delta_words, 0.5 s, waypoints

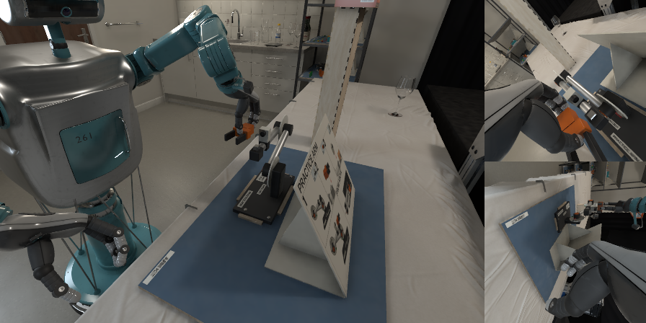R -217 347 223, 59 71 -38, 54 0 84, 55, tips 16 12 124, 21 82 125, 5 81 125. L 16 289 651, -2 100 -2, -56 -2 -83, 46, tips 15 -16 125, 21 -77 125, 4 -77 125. Base. Camera 558, 1 53 85, 100 -1 0

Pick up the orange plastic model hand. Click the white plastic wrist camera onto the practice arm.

R right 0 open 1t500499500i500500500m500501500 L right 20 down 18 near 10 ccw 10 close 15t501475495i500517497m500509498 B500501500
